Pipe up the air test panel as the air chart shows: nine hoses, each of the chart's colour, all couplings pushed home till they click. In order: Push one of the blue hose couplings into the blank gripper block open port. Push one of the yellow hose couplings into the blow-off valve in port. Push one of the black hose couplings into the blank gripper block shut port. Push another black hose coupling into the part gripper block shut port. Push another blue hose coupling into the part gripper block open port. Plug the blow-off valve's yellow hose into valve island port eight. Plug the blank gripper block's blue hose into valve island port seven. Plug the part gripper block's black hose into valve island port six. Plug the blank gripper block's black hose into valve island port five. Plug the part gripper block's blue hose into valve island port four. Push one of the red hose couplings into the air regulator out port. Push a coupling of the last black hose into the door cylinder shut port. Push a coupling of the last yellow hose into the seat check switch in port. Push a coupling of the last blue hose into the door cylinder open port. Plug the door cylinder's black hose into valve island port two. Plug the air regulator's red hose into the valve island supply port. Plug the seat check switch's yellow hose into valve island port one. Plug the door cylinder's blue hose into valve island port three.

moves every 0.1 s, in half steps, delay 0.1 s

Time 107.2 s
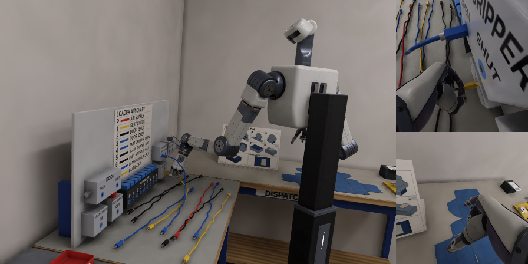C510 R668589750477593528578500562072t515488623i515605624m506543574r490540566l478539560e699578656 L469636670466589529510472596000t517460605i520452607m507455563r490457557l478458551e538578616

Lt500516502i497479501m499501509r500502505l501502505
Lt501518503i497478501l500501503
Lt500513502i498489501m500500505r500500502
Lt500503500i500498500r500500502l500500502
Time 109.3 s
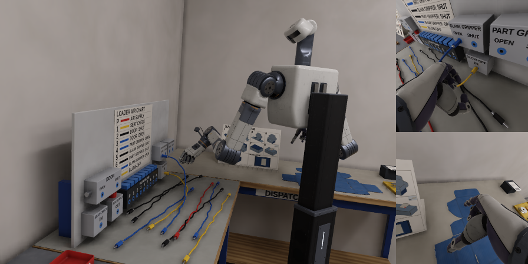C510 R667589750477593528578500562072t515488623i515605624m506543574r490540566l478539560e699578656 L490618676475593526575502566018t517476606i517430608m506457574r490460566l479461560e538581599

L531514543501574498500e466488451
L530518545501574498500e460484457
L530520545501574498500e459482464
L531520546501574498500e457478473
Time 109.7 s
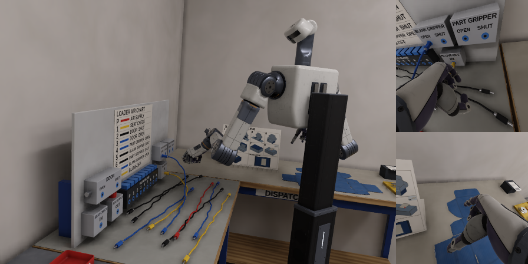C510 R668589750477593528578500562072t515488623i515605624m506543574r490540566l478539560e699578656 L498620685493594534598500520018t517476606i517430608m506457574r490460566l479461560e532579590

L531520549503574500500e454474483
L529520549503574500500
L526534547500572500500
L521556543500568500500
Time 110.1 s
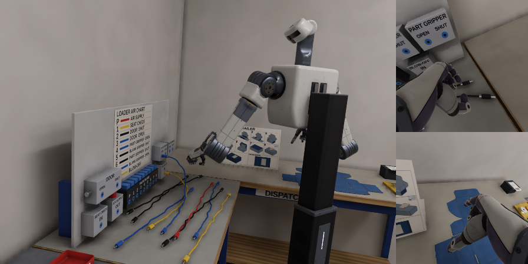C510 R668589750477593528578500562072t515488623i515605624m506543574r490540566l478539560e699578656 L505624694510594534595500470018t517476606i517430608m506457574r490460566l479461560e523575587

L515570532501550498500
L507570517501526498500
L503548505
L502522501
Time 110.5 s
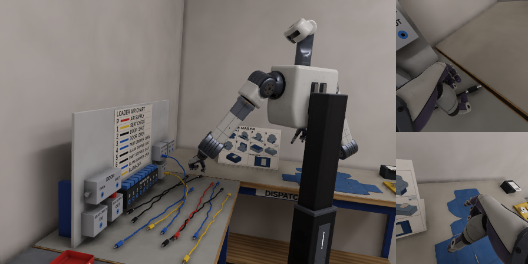C510 R667589750478593528578500562072t515488623i515605624m506543574r490540566l478539560e699578656 L510637700522594528579500438018t517476606i517430608m506457574r490460566l479461560e519572590

hold
L497500500
hold
hold
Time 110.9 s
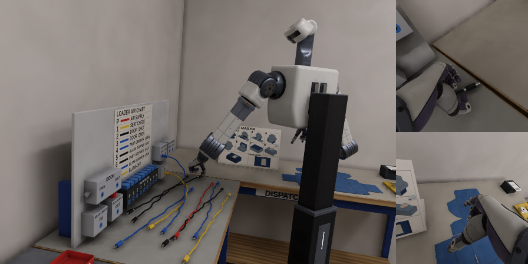C510 R668589750477593528578500562072t515488623i515605624m506543574r490540566l478539560e699578656 L510640700522594528579500438018t517476606i517430608m506457574r490460566l479461560e520573591

hold
L500500500
hold
hold
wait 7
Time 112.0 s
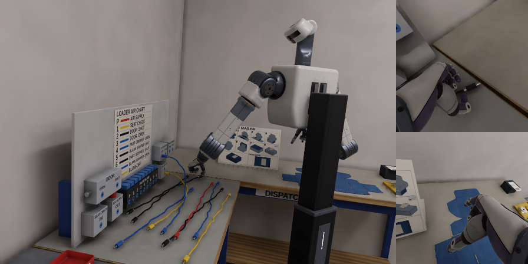C510 R668589750477593528578500562072t515488623i515605624m506543574r490540566l478539560e699578656 L510640701522594528579500438018t517476606i517430608m506457574r490460566l479461560e520573591

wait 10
L498518506t500497500i500503500
L495534509500502500500t500495500i500505500
L496540507
L500532503i500504500
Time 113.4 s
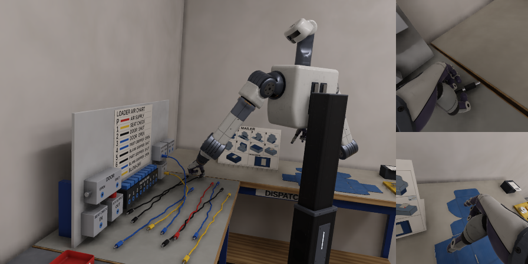C510 R668589750477593528578500562072t515488623i515605624m506543574r490540566l478539560e699578656 L509645702522594528578500438012t517472606i517434608m506457574r490460566l479461560e521574594

L503518500i500503500
Lt500499500
Lt500500499i500503499r500500499
Lt501494498i502508497m500500498r500500497l500500498
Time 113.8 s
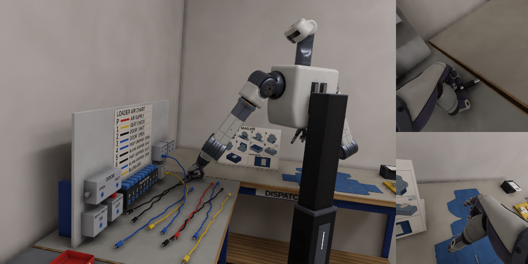C510 R668589750477593528578500562072t515488623i515605624m506543574r490540566l478539560e699578656 L509647702522594528578500438009t517470606i518436608m506457574r490460566l479461560e522574595

Lt501489495i502512494m500500497l500500497
Lt500500501i499498501m500500501r500500501l500501500
L500500500l500500502
Lt499507503i498491504l500500502
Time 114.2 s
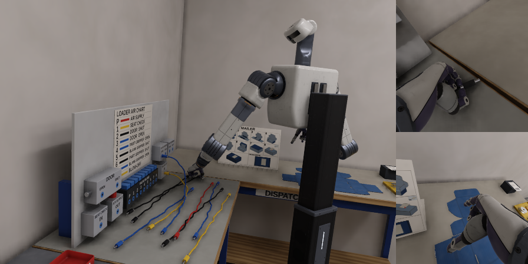C510 R667589750477593528578500562072t515488623i515605624m506543574r490540566l478539560e699578656 L509647702522594528578500438002t518466605i519441606m506457573r490460565l479461558e522574595

Lt500503501i500497501
Li500499500
Lt500496500i500505500
Li500505500
L499500502t500496500i501505500
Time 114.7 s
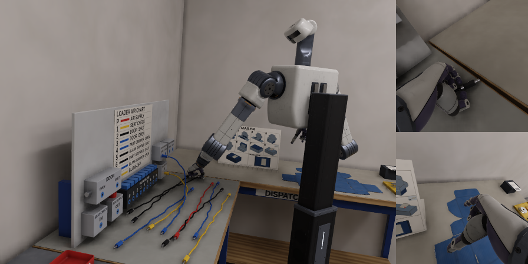C510 R668589750477593528578500562072t515488623i515605624m506543574r490540566l478539560e699578656 L509647702522594528578500438006t517468606i518438608m506457574r490460566l479461560e522574595

Li501505500
L500500500t500498500i501505500
Lt500498500i500505500
Lt500503500i500505499
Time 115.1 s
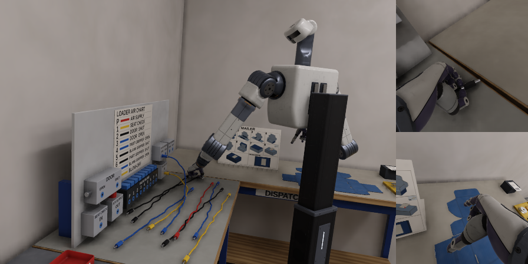C510 R668589750477593528578500562072t515488623i515605624m506543574r490540566l478539560e699578656 L509647702522594528578500438000t518465606i519444608m506457574r490460566l479461560e522574595

L500498500i501505499
Li501505499e492496501
L499492502i501505499
L497486500t500497499i500503498
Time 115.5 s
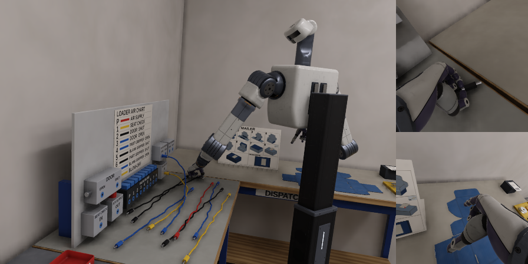C510 R668589750477593528578500562072t515488623i515605624m506543574r490540566l478539560e699578656 L509647702522594528578500438000t518468606i519448608m506457574r490460566l479461560e522574594

L500476500t501489495i502508494m500500497r500500497l500500498
L500470497t501486494i502511492l501500497
L501458498m500500497r500500497
L501450498t501488494m500500497r500500497l501499497
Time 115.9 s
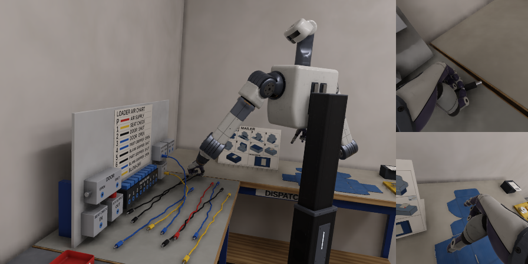C510 R668589750477593528578500562072t515488623i515605624m506543574r490540566l478539560e699578656 L509643702522594528578500438000t518465606i519450608m506457572r490460564l479461558e520573593

L502462501t501488494i503512492m500500497r500500497
Li502512492m500500497r500500497l500500498
Lm500500497r500500497l500500498
Lm500500497l500500498
